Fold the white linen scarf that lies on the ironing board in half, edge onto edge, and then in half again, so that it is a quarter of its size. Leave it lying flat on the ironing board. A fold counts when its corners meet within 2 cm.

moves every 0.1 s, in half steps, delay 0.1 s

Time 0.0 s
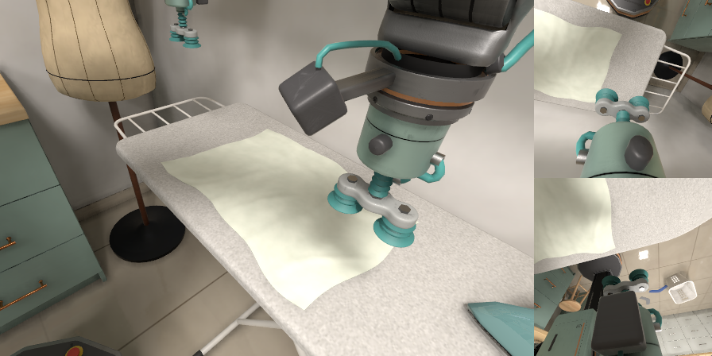C539 R526547295500600500568500427040e453471285 L466539394500600500432500573040e392480364

hold
R504516518 L511522491
R511542548 L533554478
R518564570 L549580468500498500500
R520572577 L556588466
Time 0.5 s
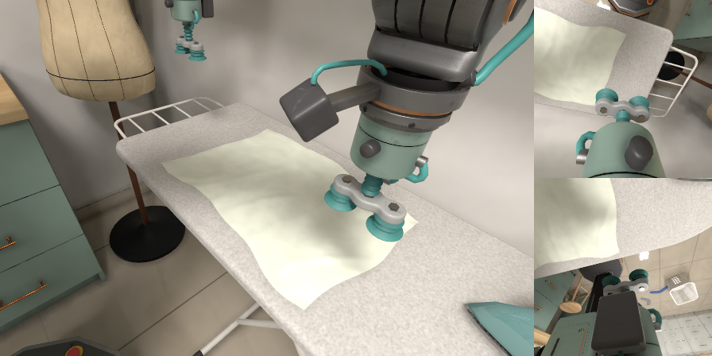C539 R528554304500600499568500427040e457475289 L472549390499600500431500573040e397485364

R519570574 L552588465
R514568568 L548586466
R513572566 L545586467
R514578564 L545590469
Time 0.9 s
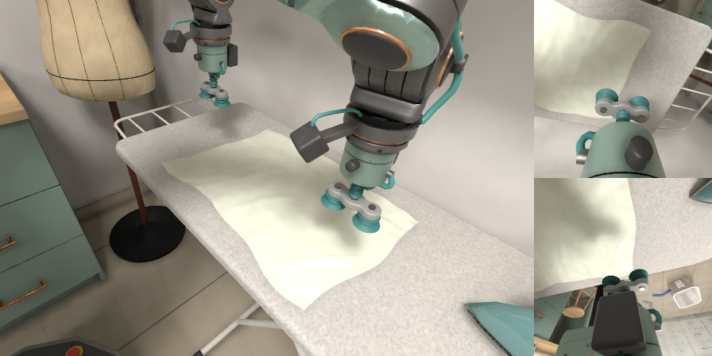C539 R531569318499600499568500427040e464484296 L482567383499600500431500573040e407496364

R515580554 L538590475
R510580539 L527590484
R503570522 L514578490
R501554509 L504558495
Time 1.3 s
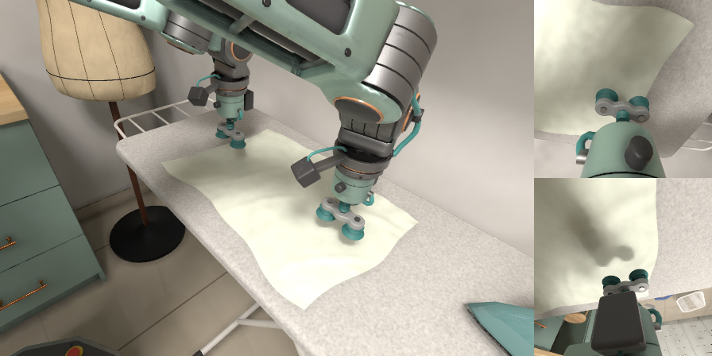C539 R533585327499600500568500427040e470494303 L489585380499600500431500573040e415507364

R499544502 L499544497
R498542499 L498542499
R498532499 L500530500
R500514500 L500514500
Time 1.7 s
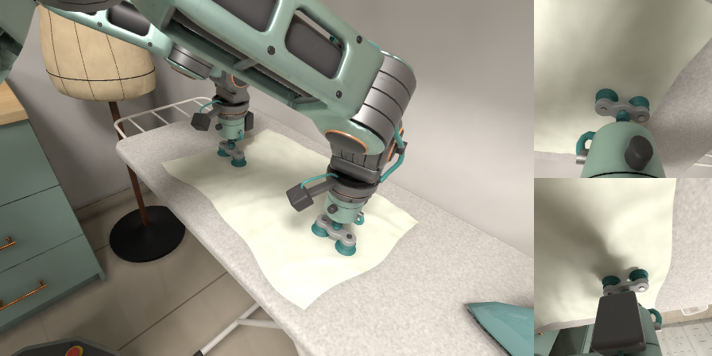C539 R533594327500600500568500427040e472498305 L489594379500600500431500573040e416511365

L500504500
hold
hold
R489502496500498500500 L487502495
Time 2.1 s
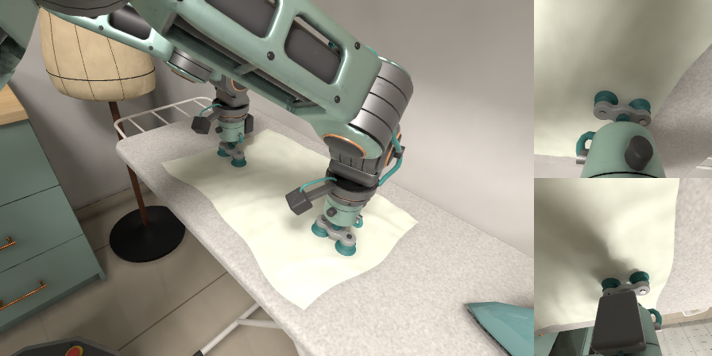C539 R533594327500600500568500427040e472498305 L488594379500600500431500573040e416512365

R470502488 L467502486500498500500
R453500484500498500500e460484518 L448502480
R447498482500498500500 L442500478500498500500
R449500482500496500500 L443500476500498500500
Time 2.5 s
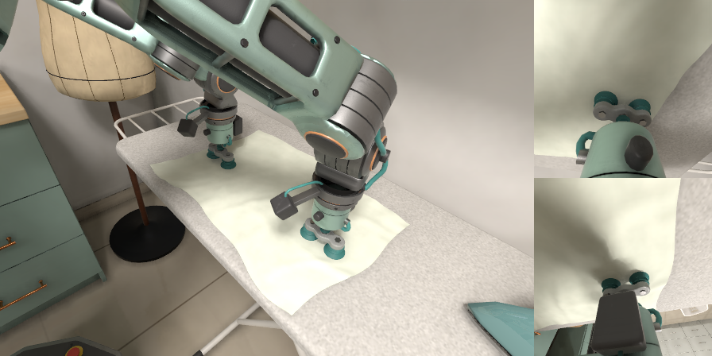C539 R525594324500600500569500428040e466495308 L480594376500600500430500572040e411504369

R451502483 L445500477500496500500
R451502483500498500500e468472495 L445500477
R449500482500498500500e474466485 L443500476499498502500
R448500480500496500500e474466483 L443502476499496502500e469476523
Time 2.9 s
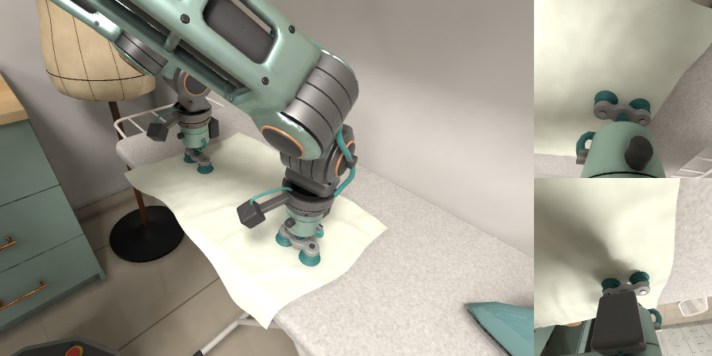C539 R516594321500600500571500430040e459490307 L469594371500600500429500570040e404497373

R450500480e476470483 L443502476e469478523
R449502482499498502500e477470480 L444502479
R449502482499498502500e481470476 L444500479500498500500
R449500482500496500500e477474481 L443500476500496500500
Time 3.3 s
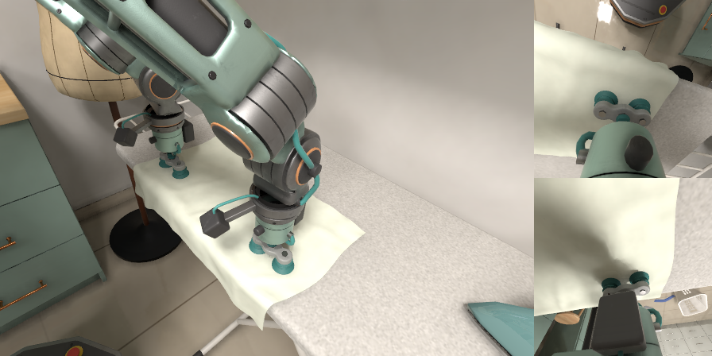C539 R505594317500600500573500431040e454483303 L458594366501600500428500569040e398492377

R449500482 L443500476499496502500
R461484472503502503500 L441484486496496499500
R482458454508508507500 L439458498493494491500
R499452434522520516500 L433454511484490478500
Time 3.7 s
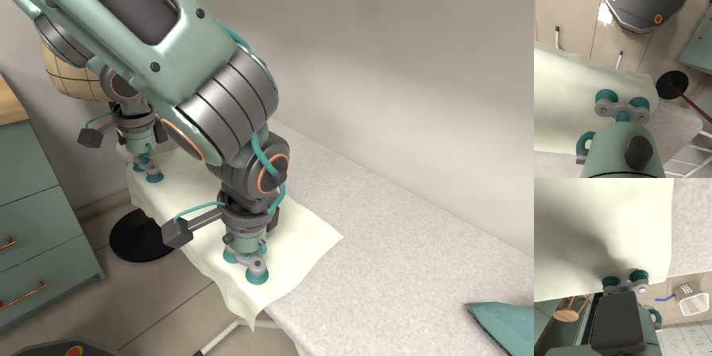C539 R498590311498600503572503430040e450477297 L446590364503600498425504566040e388486381

R507472420538532526500 L422472518474484466500
R509494419545536535500 L421492519466480457500
R509502425548534540500 L430500518461480453500
R506510439552530539500 L444508515461482448500
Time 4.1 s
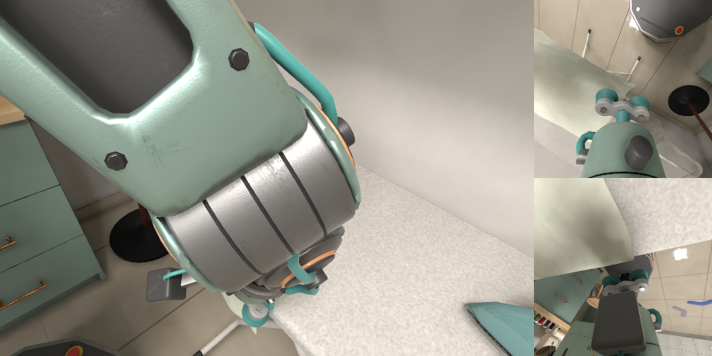C539 R500586295481592534549539422040e469473268 L431586367533592479424539552040e358489404

R503520454557524537500 L455520508462482445500
R501540466561518532500 L467540503463484441500
R503560473564514530500 L476560502464486439500
R504572482564510529500 L484572505467490438500
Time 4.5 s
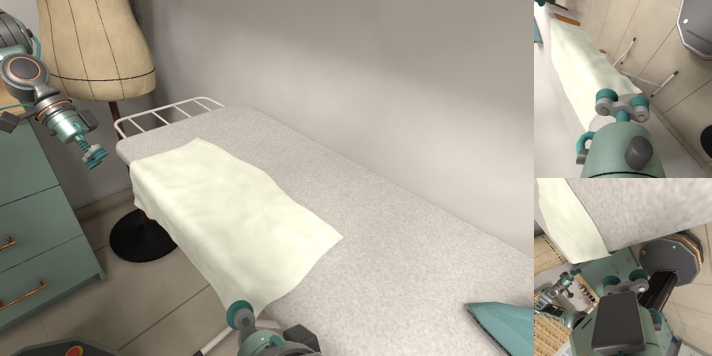C539 R501594287469562572524578443040e491491234 L423593368570562464445578528040e331519423

R506578489563506526500 L489578509470492439500e436680527
R508568494555504519500 L495568515477494445500e481632512
R513550500538504513500 L502550518484498461500
R514534509526502509500e508600458 L511536518490500473500
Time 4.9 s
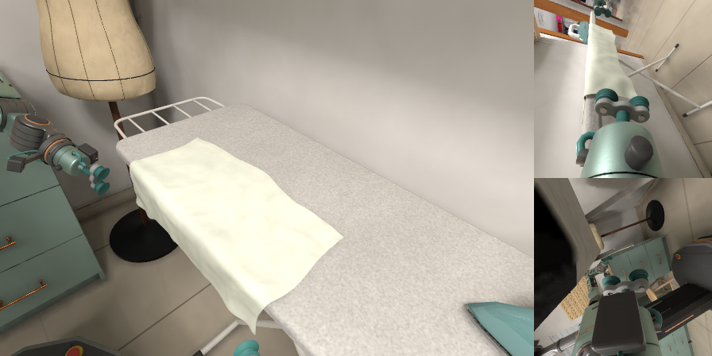C539 R503607286465526590510597476040e502526211 L422606370588527460476596511040e323548427

R514528515520500509500e503588472 L513532517491500478500
R516528514520500509500 L514530515490500480500
R517530512521500507500 L514528513490500480500
R525526519519500507500e501584498 L525524519490502480500
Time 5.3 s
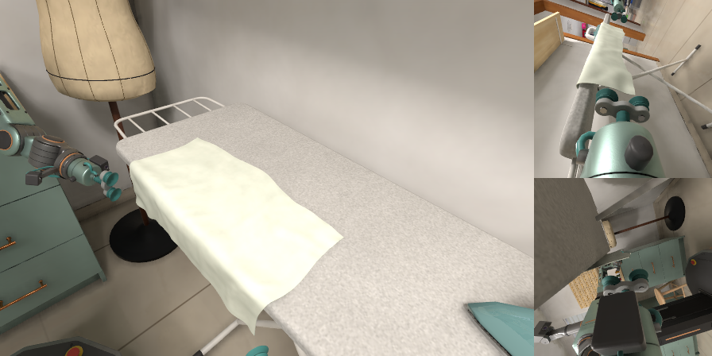C539 R506613289463510593504600491040e502545206 L425613374590511459490599504040e328558427

R544516551515500505500e518572540 L557516539491500482500
R549508568511502504500 L569508545494500485500
R528504548508502503500 L548504527
L514502507
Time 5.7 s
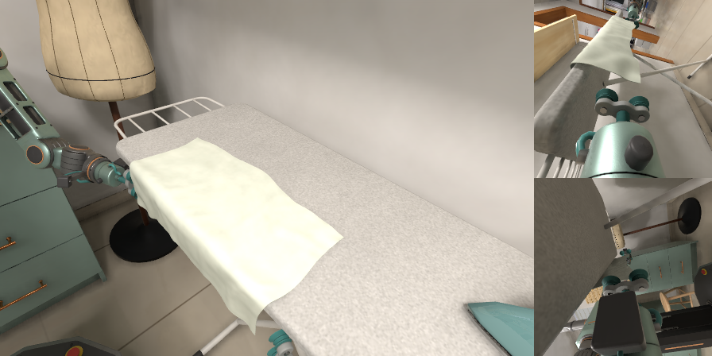C539 R514616299464501593500600499040e505556214 L436615381591500458500600500040e337564427

R497496501
R498496499500500500500
R501500503
hold
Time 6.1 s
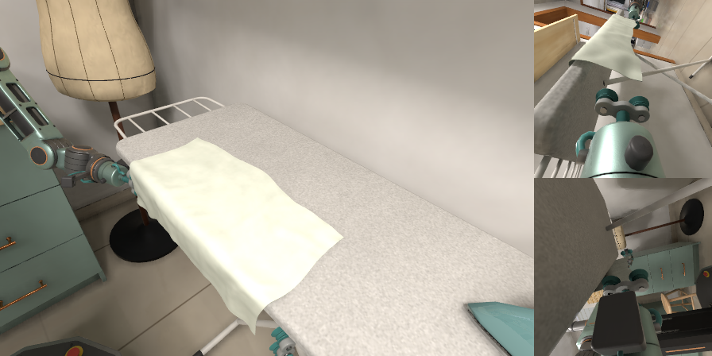C539 R514615299464500593500600500040e505556214 L436615381591500458500600500040e337564427

hold
R482498528 L529498483
R467498558 L559500465
R461500575 L574502456
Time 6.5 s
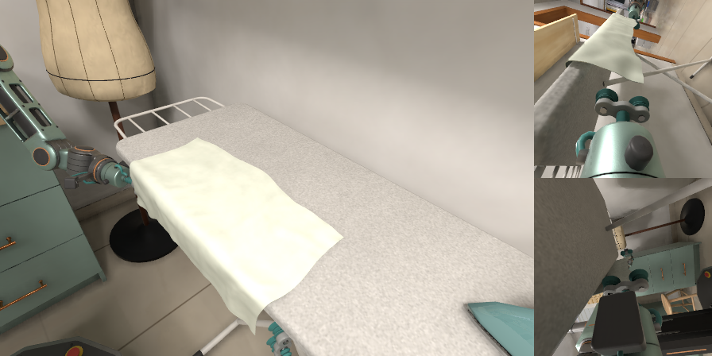C539 R510615304464500593500600500040e507556218 L441615377591500458500600500040e344566426

R460500573 L571500455500500500500
R456500572500498500500 L568498451
R456500567 L564498450500502500500
R461500552495498507500 L549500456494502504500
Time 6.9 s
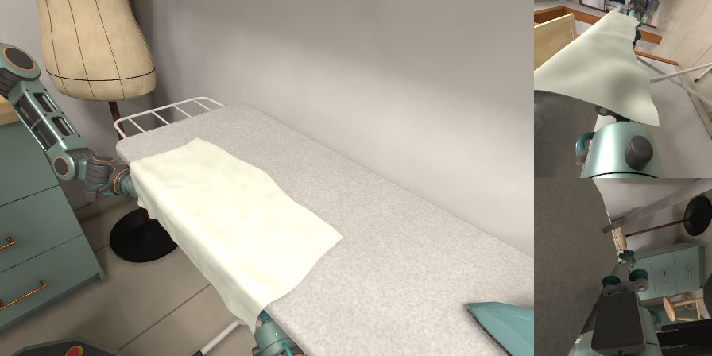C539 R502615319463500593500600500040e510556228 L456615367590500457500600500040e359569423

R465498533492498516500 L529498464486502510500e527512490
R470494507488498523500 L505496472478502516500
R476494490486498529500 L487494476471502517500
R479492482484498533500 L479494480468502519500
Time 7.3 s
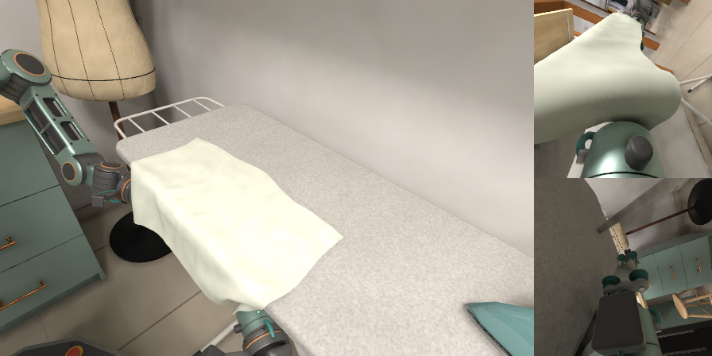C539 R495614322461501592485599493040e510554229 L459614361590502456491599485040e361571422

R479494480484498535500 L477494480466502518500
R479492480482498534500 L479492480466500518500
R479492480482498534500 L479492482468500519500
R479492482484500535500 L481492483468502519500
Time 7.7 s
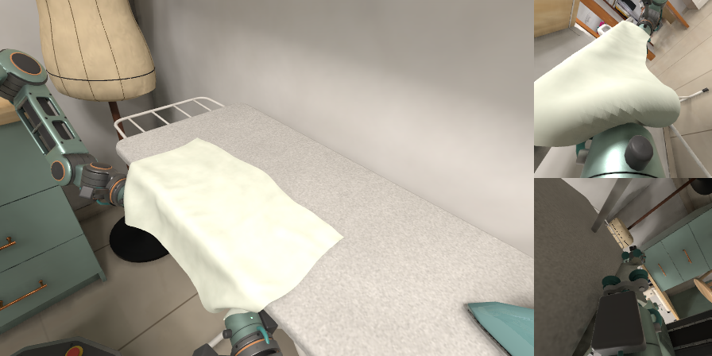C539 R491613318460503592462590480040e509551224 L454613357589503455478590463040e358571423

R481492483484500535500 L481492481468502519500
R481492481484498533500 L479492480468502519500
R479490480484496533500 L479490480466502518500
R477488480484496535500 L477488480466502518500
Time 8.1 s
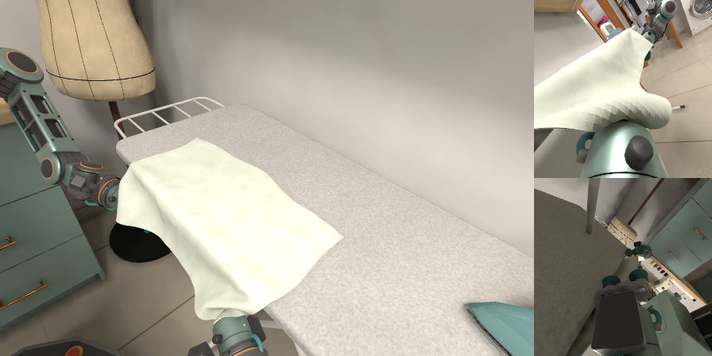C539 R487611314458504591441575470040e507550219 L450611353588504453466575443040e356571423

R479484482484498535500 L479486480468502519500
R481484483484498533500 L479484480468502519500
R481482483484496533500 L481482483466504518500
R484480486484496533500 L484480486466504518500
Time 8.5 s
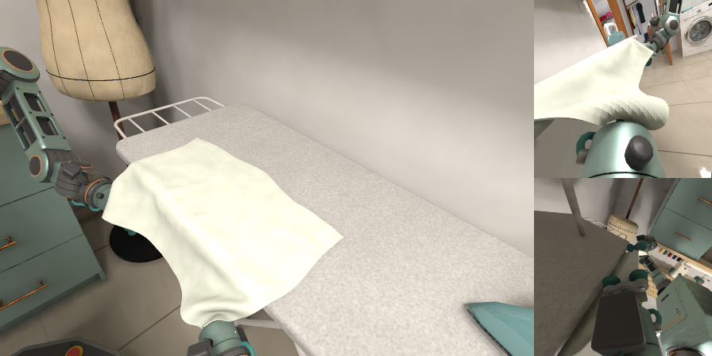C539 R483608310456504590426555461040e505547213 L446608349587504450456554428040e353570424

R487478489484496535500 L487478489469504517500
R492474493484496535500 L493474491468504519500
R497468497484494535500 L497468497468504519500
R500460500484494533500e483492469 L500460500468504519500e487478508
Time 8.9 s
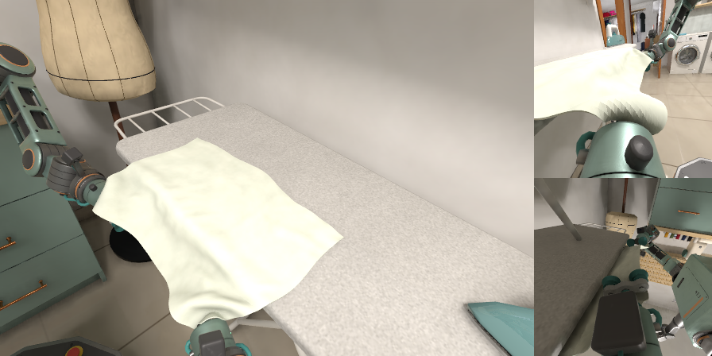C539 R481602309452503588417530453040e503545207 L444602347585503447449530420040e352567425

R499452502483494530500 L500452500470506519500
R499442502485494526500 L502440501475506517500
R503434503487492519500 L503432503482508515500
R508430507489492513500 L506432506487508513500
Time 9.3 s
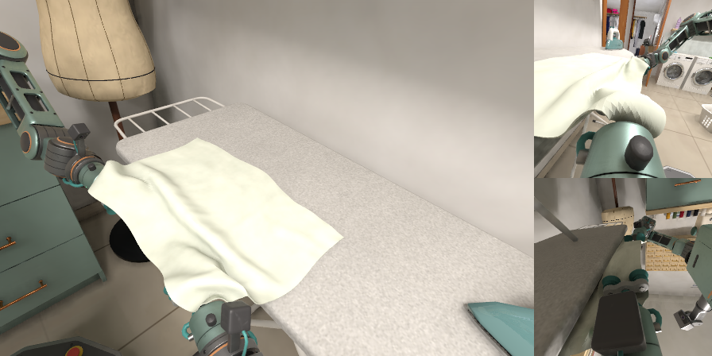C539 R481591309448504585415509448040e498543200 L444591348582504443443509418040e350558427

R513432511490494511500 L511432512490506511500
R527442520485496514500 L522440529488504517500
R541454527479496518500 L531452540483502524500
R541470527475496523500 L531470540478502526500
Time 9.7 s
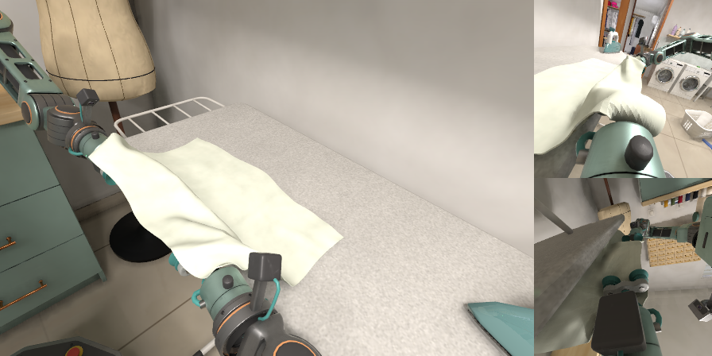C539 R486578313444508583417494445040e497540199 L448578353579508439440493420040e348545428

R534484524476498528500 L525484532474502527500
R525492519475500529500 L519492524472500526500
R520496515476502528500 L517494519472498526500
R518498515476502528500 L517496519474498525500
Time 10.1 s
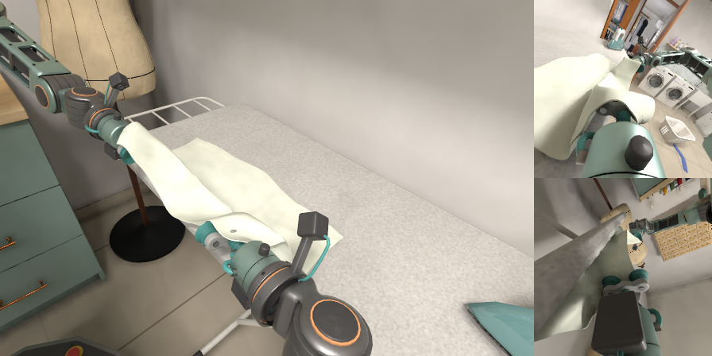C539 R492576317442511580421467448040e501536206 L453576358577511437443467425040e349542427

R518498515478502528500 L515498518474498525500
R517500512477504530500 L514500515474496525500
R513502511476506528500 L513500513472494526500
R510502508476506528500 L509502510472494526500
